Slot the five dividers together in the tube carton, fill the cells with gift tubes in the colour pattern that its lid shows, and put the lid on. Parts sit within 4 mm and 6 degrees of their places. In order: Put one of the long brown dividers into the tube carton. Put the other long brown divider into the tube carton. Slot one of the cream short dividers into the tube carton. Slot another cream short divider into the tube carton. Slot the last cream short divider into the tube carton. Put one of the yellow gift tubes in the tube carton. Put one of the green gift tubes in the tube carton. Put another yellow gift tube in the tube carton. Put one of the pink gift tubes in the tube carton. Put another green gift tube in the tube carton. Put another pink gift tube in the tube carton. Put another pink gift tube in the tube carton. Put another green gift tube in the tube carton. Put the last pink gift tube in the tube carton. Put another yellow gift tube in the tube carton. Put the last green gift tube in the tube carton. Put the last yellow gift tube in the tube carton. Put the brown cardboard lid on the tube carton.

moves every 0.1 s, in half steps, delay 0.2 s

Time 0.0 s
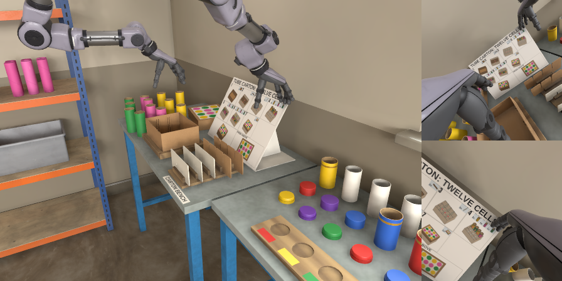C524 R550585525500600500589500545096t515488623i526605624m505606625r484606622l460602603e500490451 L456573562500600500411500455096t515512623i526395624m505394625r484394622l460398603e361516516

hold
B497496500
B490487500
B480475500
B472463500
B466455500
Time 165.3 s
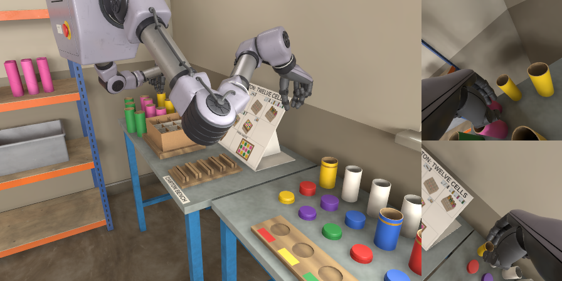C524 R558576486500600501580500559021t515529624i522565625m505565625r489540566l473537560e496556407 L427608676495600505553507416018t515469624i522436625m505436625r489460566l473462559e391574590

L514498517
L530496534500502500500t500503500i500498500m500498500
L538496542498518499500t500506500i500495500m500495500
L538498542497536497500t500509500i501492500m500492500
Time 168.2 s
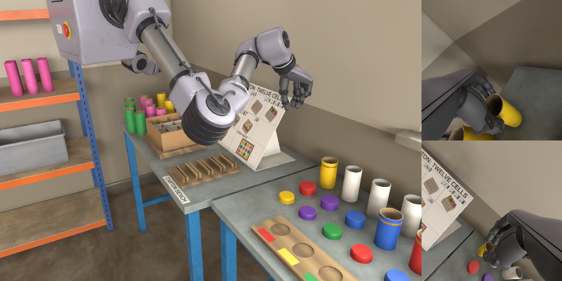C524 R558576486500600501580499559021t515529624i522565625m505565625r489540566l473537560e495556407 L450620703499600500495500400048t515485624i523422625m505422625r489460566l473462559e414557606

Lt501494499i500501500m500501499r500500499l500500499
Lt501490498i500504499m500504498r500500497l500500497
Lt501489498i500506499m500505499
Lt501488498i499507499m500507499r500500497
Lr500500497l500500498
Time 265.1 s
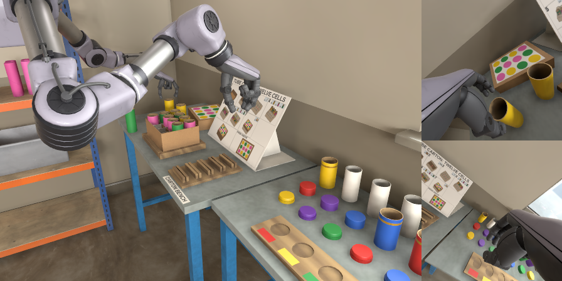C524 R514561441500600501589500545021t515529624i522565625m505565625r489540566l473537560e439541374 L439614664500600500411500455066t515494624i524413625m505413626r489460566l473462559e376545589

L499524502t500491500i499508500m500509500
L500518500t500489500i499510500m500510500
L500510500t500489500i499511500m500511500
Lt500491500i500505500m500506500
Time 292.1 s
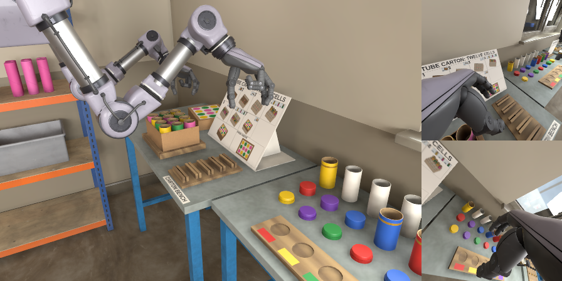C524 R522561451504596471598502519078t514500625i525593626m505593626r489540566l473537560e438565440 L473577551506580440402494483055t515488624i524418626m505418626r489460566l473462559e383566532

R515550521488506497500t501493498i501505499 L563452485449462516500
R511556514i500504499 L564458488447462518500
R505546506m500502500 L563466491447464518500
R499530502 L562476493446464520500
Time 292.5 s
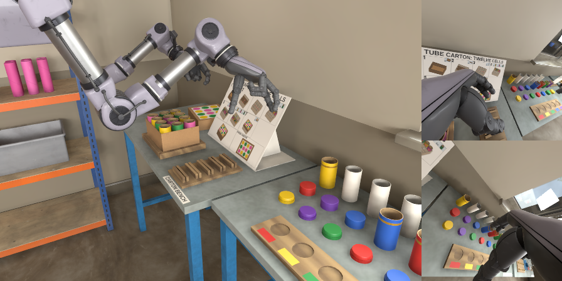C524 R525568455504591459599500510096t515488623i526602625m505605626r489540566l473537560e434564452 L486566548517555419411473463055t515488624i524418626m505418626r489460566l473462559e393563534

Ri500502499 L560482493448466520500
L560490495448468520500
L560496495446468522500
L557506498447468524500
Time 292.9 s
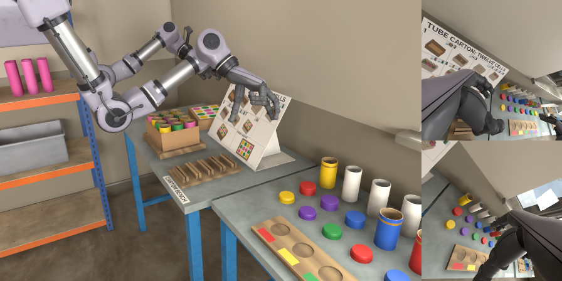C524 R525573456504591459599500510096t515488623i526604625m505607626r489540566l473537560e431565452 L500560546532526409427446458055t515488624i524418626m505418626r489460566l473462559e399560535

L557514498447470524500
L557524498445470525500
L555534497445472525500
L552548499447474526500
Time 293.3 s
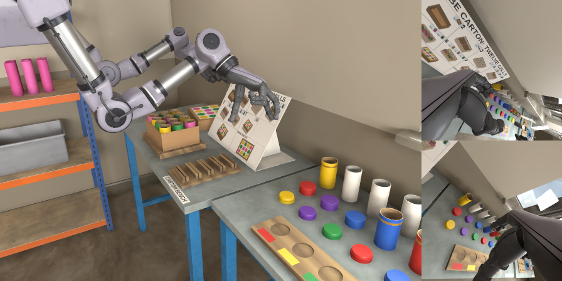C524 R525573455504591459599500510096t515488623i526602626m505607626r489540566l473537560e431565451 L512560546549498413445422470055t515488624i524418626m505418626r489460566l473462559e404557536

L550562500448476527500
L537564501458480521500
L523558500473486515500
L511538499487492509500
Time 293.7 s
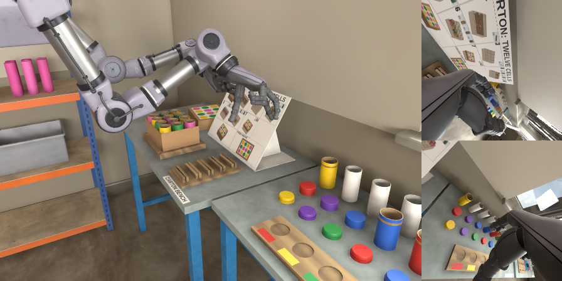C524 R525573456504591459599500510096t515488623i526602626m505607626r489540566l473537560e431565451 L523569546565478428464407496055t515488624i524418626m505418626r489460566l473462559e408553539

hold
L500502500500500500500
hold
hold
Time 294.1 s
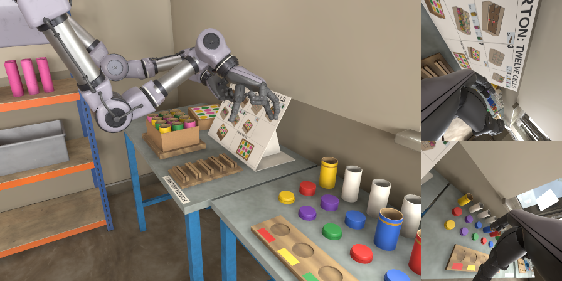C524 R525573456504591459599500510096t515488623i526602626m505607626r489540566l473537560e431565451 L526575546570475433469405503055t515488624i524418626m505418626r489460566l473462559e410552540

hold
hold
R502500501
hold
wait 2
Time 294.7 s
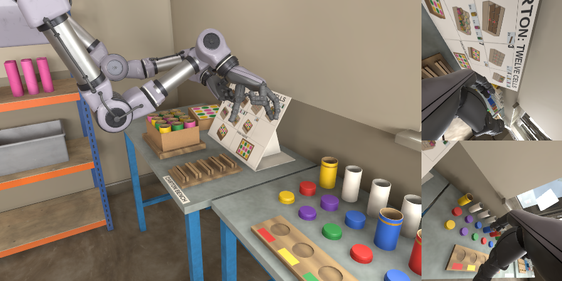C524 R525573456504591459599500510096t515488623i526602626m505607626r489540566l473537560e431565451 L526576546570475433469405503055t515488624i524418626m505418626r489460566l473462559e410552540

hold
Lt516491501i501490499m500496501r500501502
Lt541472494i503471494m500483501r500501516l500501506
Lt553449478i505451482m500457496r499474548l499493528
Lt537433461i505452475m500444484r494423547l492457544
Lt497432456i504469479m500453480r492402517l484421523
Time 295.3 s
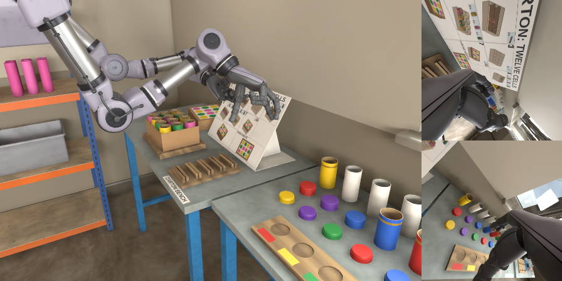C524 R526573456504591459599500510096t515488623i526602626m505607626r489540566l473537560e431565451 L526576546570475433469405503055t533480625i525407624m505412627r489461570l473463560e410552540

Lt483455470i502487488m500475484r493426488l484424496
Lt484480487i501496495m500490491
Lt494495497i500498497m500493493r499490491
Lt498498499r499493493
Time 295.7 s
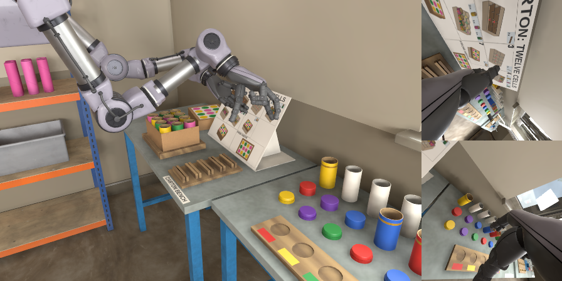C524 R526573456504591459599500510096t515488623i526602626m505607626r489540566l473537560e431565451 L526576546570475433469405503030t562401578i530359600m505353609r481368609l459392597e410552540

Ll500499499 B502499504
B504497512
Lt501500500 B507495522
Lt501500500 B510494530
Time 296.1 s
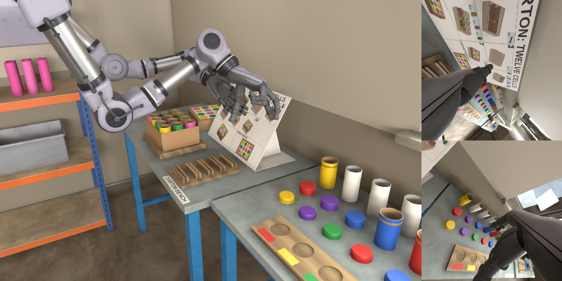C524 R526573456504591459599500511096t515488623i526602626m505607626r489540566l473537560e432565452 L525576546570475433469405503029t556396574i530357597m505346602r480356599l456379586e410552541

B513493538
Lt501500500 B516491547
Lt499500500 B518489555
B520487563
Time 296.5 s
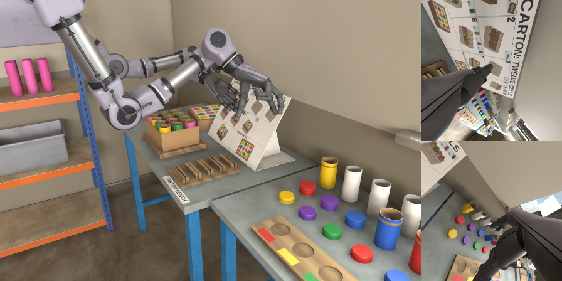C524 R531573468508591460598500518096t515488623i526602626m505607626r489540566l473537560e438565456 L524576558575475439468405500030t557396574i530357597m505346602r480356598l456378585e409552543

Lt497499500 B523486569
Lt498499500 B525486574
L501498502t498499500 B526485578
Lt501500500 B527484582
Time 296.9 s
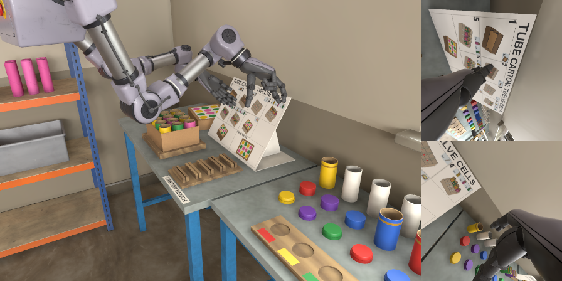C524 R540573494514591461594500535096t515488623i526602626m505607626r489540566l473537560e450565467 L517576582584475452469405495030t556396574i530357597m505346602r480356598l456378585e407552547

B529484586
B529484586
Lt501501500 B530483589
B529483588
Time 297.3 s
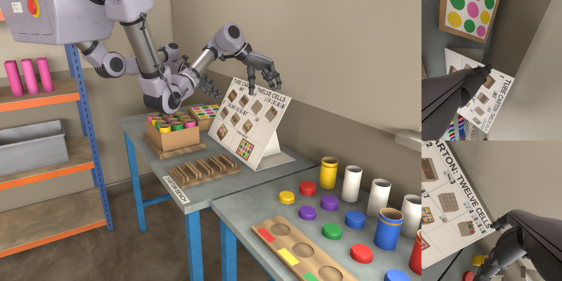C524 R544573531523591466583500555096t515488623i526602625m505607626r489540566l473537560e462565484 L502575611593475473471405488029t556396574i530357597m505346602r480356598l456378585e403552553

Lt499500500 B530484587
B529484584
B527484582
B526485579
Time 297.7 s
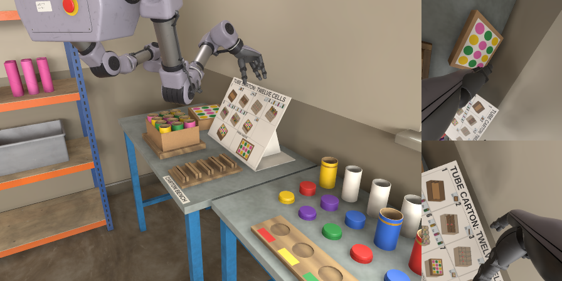C524 R539573572531591472567500574096t515488623i526602625m505607626r489540566l473537560e472565506 L478576639597475497475405481030t556397574i530357597m505346602r480356598l456378585e396552558

B524486573
B523487569
B520488562
B518489555
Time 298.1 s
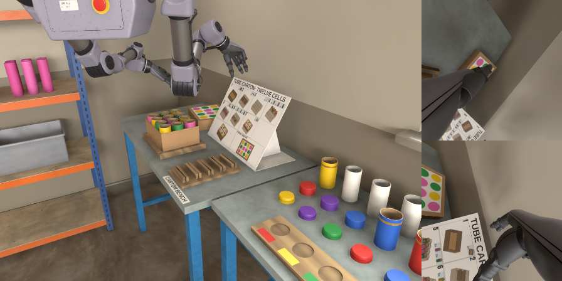C524 R526573606536591480549500587096t515488623i526602625m505607626r489540566l473537560e475565527 L452576658595475518480405476029t555396574i530357597m505346602r480356598l456378585e390552561

B516490547
B513492540
B510494531
B507496521
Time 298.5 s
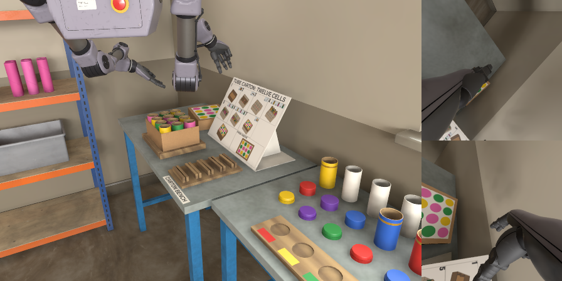C524 R512573629539591486534500594096t515488623i526602625m505607626r489540566l473537560e474565542 L430576668591475533484405473029t555396574i530357597m505346602r480356598l456378585e385552562

B504497513
hold
hold
hold
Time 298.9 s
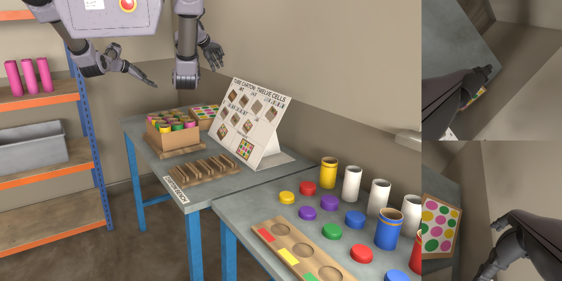C524 R505573638539591489527500596096t515488623i526602625m505607626r489540566l473537560e473565549 L421576671588475540486405472029t555396574i530357597m505346602r480356598l456378585e383552562

hold
hold
R500506500e500506500 L500506500e500506500
R500518500e500518500 L500520500e500518500
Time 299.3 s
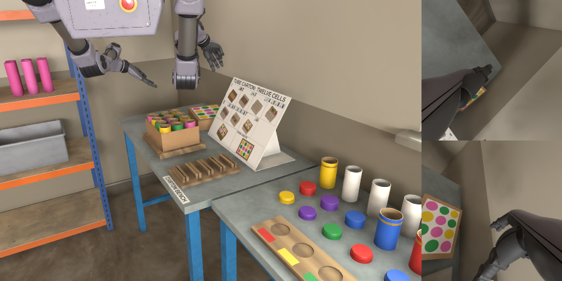C524 R505573638539591489527500596096t515488623i526603625m505607626r489540566l473537560e473565549 L421576671588475540486405472029t555396574i530357597m505346602r480356598l456378585e383552562

R500536500e500534500 L500536500e500534500
R500550500e501544498 L500548500e500544500
R500556500e501548496 L500554500e498546501
R500552500e501546496 L500552500e498544501
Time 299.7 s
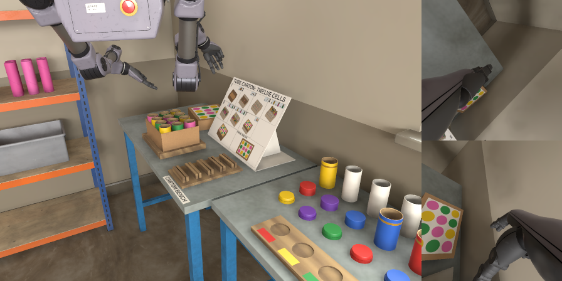C524 R505577638539591489527500596096t515488623i526603625m505607626r489540566l473537560e473568548 L421579671588475540486405472029t555396574i530357597m505346602r480356598l456378585e383555562

R501546498e501544498 L500546500e500544500
R501544498e500544500 L500544500e500544500
R500544500e500544500 L500544500e500544500
R500542500e499542502 L500542500e500544500
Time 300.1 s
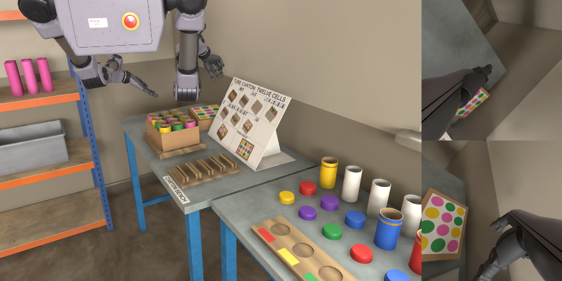C524 R505588638539591489527500596096t515488623i526603625m505607626r489540566l473537560e474578548 L421590671588475540486405472029t555396574i530357597m505346602r480356598l456378585e383564563

R500542500e499544502 L500544500e500544500
R500540500e499544502 L500540500e501546498
R500532500e498542506 L500532500e503546497
Re498526506 L500516500e502530499
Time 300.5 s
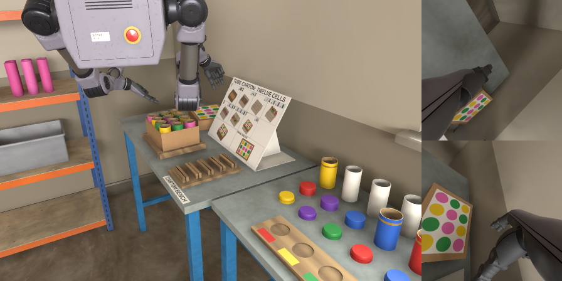C524 R505597638539591489527500596096t515488623i526603625m505607626r489540566l473537560e474587548 L421599671588475540486405472029t555396574i530357597m505346602r480356598l456378585e383573563

hold
R499498502
hold
hold
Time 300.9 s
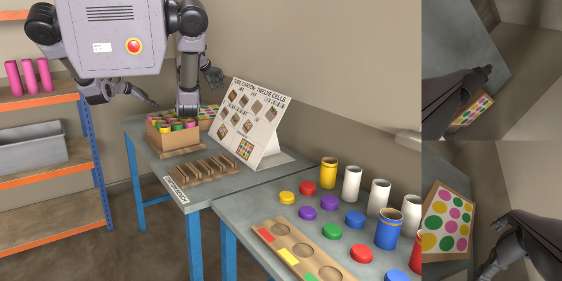C524 R505601637539591489527500596096t515488623i526603625m505607626r489540566l473537560e473592549 L421603671588475540486405472029t555396574i530357597m505346602r480356598l456378585e383579562

R512524503
R524548509
R540576512
R548590514500502500500
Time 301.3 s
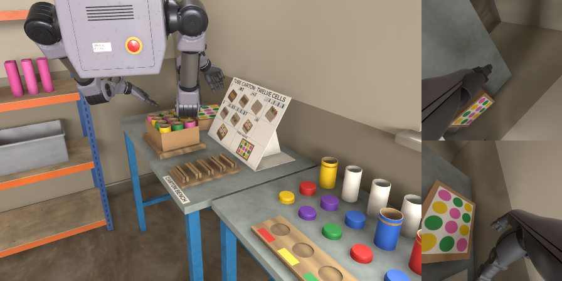C524 R505602638539591489527500596096t515488623i526603625m505607626r489540566l473537560e474592548 L421603671588475540486405472029t555396574i530357597m505346602r480356598l456378585e383579562

R554600516
R551598517
R538588513
R523576507
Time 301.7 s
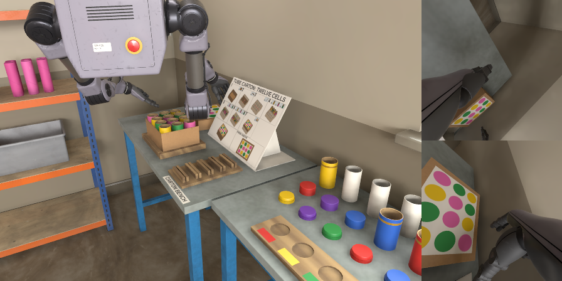C524 R514619641539591488528501596096t515488623i526604625m505607626r489540566l473537560e484594545 L421603671588475540486405472029t555396574i530357597m505346602r480356598l456378585e383579562

R508562502
R499552502
R483528509
R467512520
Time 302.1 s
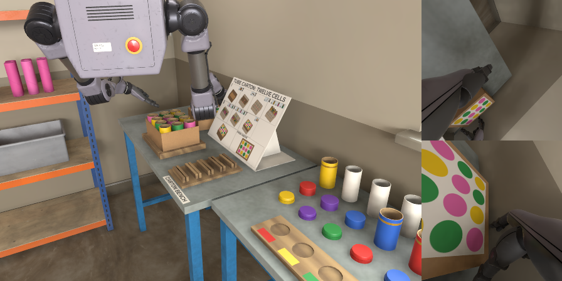C524 R520635643539591488528501596096t515488623i526604625m505607626r489540566l473537560e489594545 L421603671588475540486405472029t555396574i530357597m505346602r480356598l456378585e383579562

R455504526
R448500528t501501501
R448500527
R448500527i500502499
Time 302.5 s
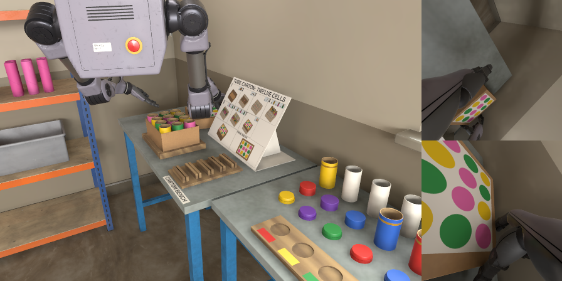C524 R514639646539591488528500596096t515487622i526604625m505607626r489540566l473537560e484593548 L421603671588475540486405472029t555396574i530357597m505346602r480356598l456378585e383579562

R448500528
R450500527
R450500527
R450500527
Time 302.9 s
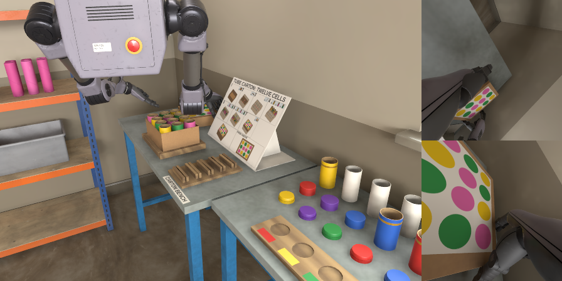C524 R504639651539591488528500596096t515488623i526603625m505607626r489540566l473537560e477591553 L421603671588475540486405472029t555396574i530357597m505346602r480356598l456378585e383579562

R450500529
R450500529
R450500529
R448500527
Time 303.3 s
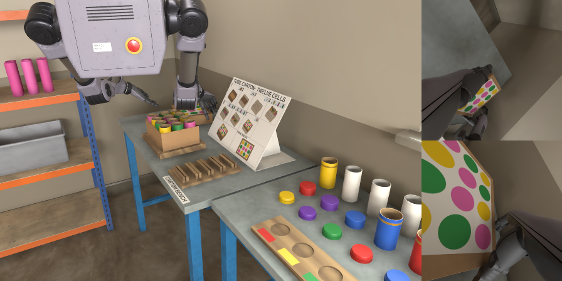C524 R494639657539591488528500596096t515488623i526602625m505607626r489540566l473537560e470587559 L421603671588475540486405472029t555396574i530357597m505346602r480356598l456378585e383579562

R450500527
R450500527
R455500524
R465496519
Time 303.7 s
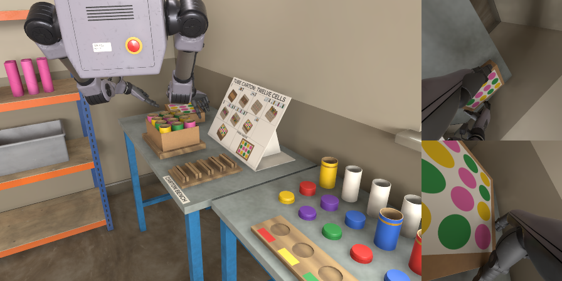C524 R483639663539591488528500596096t515488623i526602626m505607626r489540566l473537560e465582565 L421603671588475540486405472029t555396574i530357597m505346602r480356598l456378585e383579562

R481478509
R495458503
R502452499
R502458499
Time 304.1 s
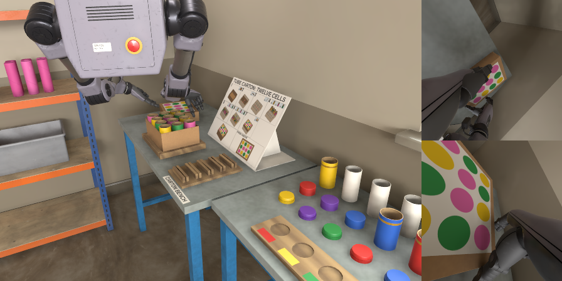C524 R476637667539591488528500596096t515488623i526602626m505607626r489540566l473537560e461578570 L421603671588475540486405472029t555396574i530357597m505346602r480356598l456378585e383579562

R502474499
hold
hold
hold
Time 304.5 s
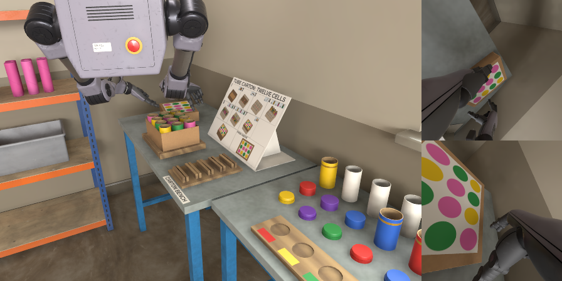C524 R477629666539591489528500596096t515488623i526602626m505607626r489540566l473537560e460579568 L421603671588475540486405472029t555396574i530357597m505346602r480356598l456378585e383579562

R504500501501506511500 L501504502500502500500
R506500502501512525500 L503508505
R509502505501520540500 L503506505500502500500
R509506505502524551500
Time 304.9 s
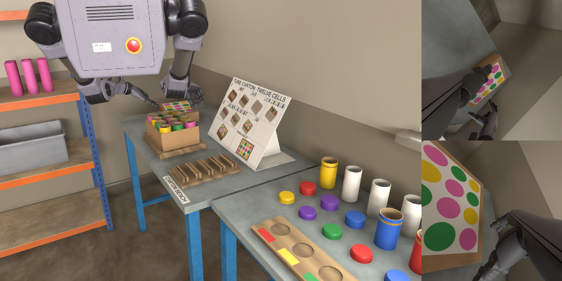C524 R477629666534593488531501595096t515488623i526602626m505607626r489540566l473537560e461579568 L421604671589475539486405472029t555396574i530357597m505346602r480356598l456378585e383579563

R507508506502526557500
R500504508501526559500
R494498513501526559500
R490492514501524559500
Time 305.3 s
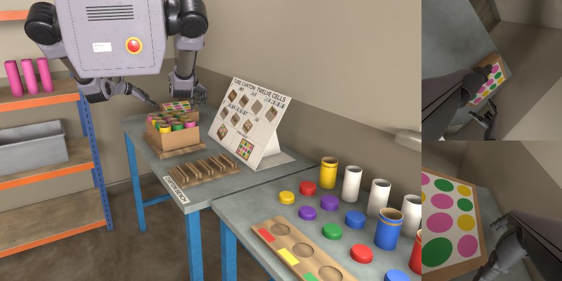C524 R477631667497599486543514589096t516488623i526602626m505607626r489540566l473537560e467579570 L421604672589475539485405472029t555396574i530357597m505346602r480356598l456378585e382578564

R487488515501524561500
R487482517501524561500
R484474518501522561500
R484468520501520561500
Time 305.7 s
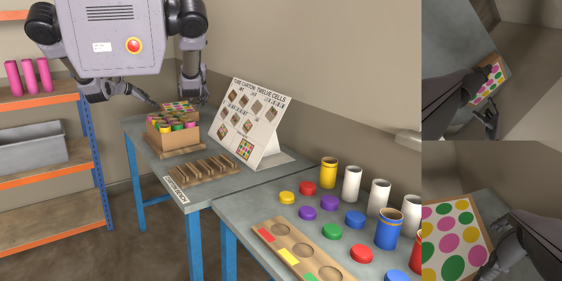C524 R473629670455589491549533581096t516488623i526602626m505607626r489540566l473537560e476579572 L421604672589475539486405472029t555396574i530357597m505346602r480356598l456378585e382578564

R484462520501518561500
R484456520498516562500
R484450520498514564500
R488450519498512562500
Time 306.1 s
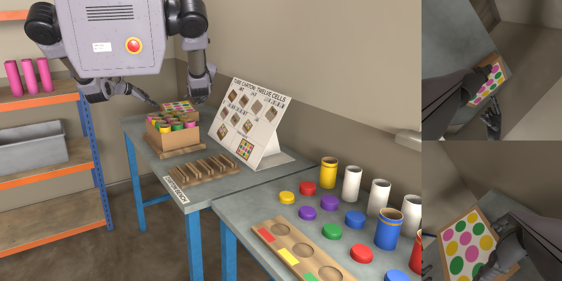C524 R468621675422562500541552575096t516488623i526602626m505607626r489540566l473537560e485579574 L421604672589475539486405472029t555396574i530357597m505346602r480356598l456378585e382578564

R492458514499510552500
R498472508498506537500
R499488504499504518500
L500500500
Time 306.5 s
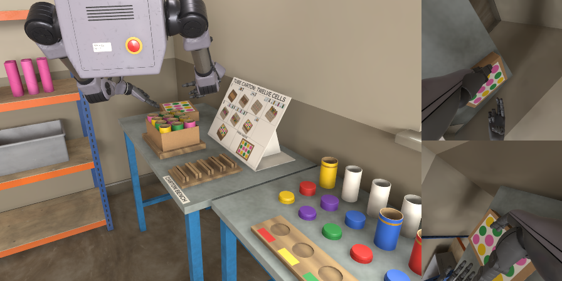C524 R464610678404528506523566571096t516488623i526602626m505607626r489540566l473537560e493577575 L421604672589475539485405472029t555396574i530357597m505346602r480356598l456378585e382578564

hold
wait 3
R499502498 L502500499
hold
hold
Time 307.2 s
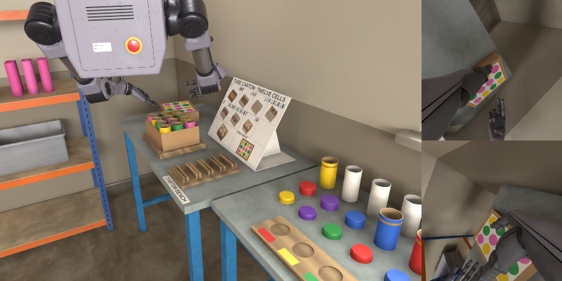C524 R464609679403523507521568571096t516488623i526602626m505607626r489540566l473537560e495577575 L421604672589475539486405472029t555396574i530357597m505346602r480356598l456378585e382578564

hold
hold
Rt505503501i501506498
Rt532523502i502517493m500508499r500499507l500500501
Rt555552490i503525487m500519495r500508533l501499513
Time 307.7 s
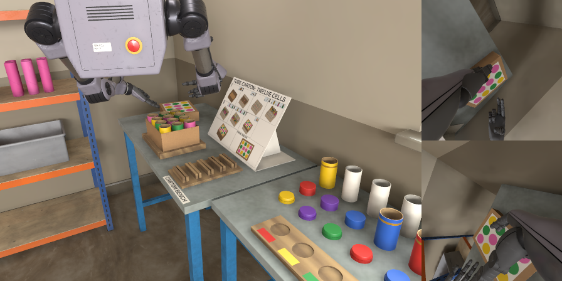C524 R464610678403523507521568571096t516488623i526602626m505607626r489540566l473537560e495577575 L421604672589475539485405472029t555396574i530357597m505346602r480356598l456378585e383578564

Rt553579469i503530480m500533487r497550553l496522539
Rt517588454i503527477m500536480r492593532l487565537
Rt485568460i502516485m500523485r492592500l483581512
Rm500511491
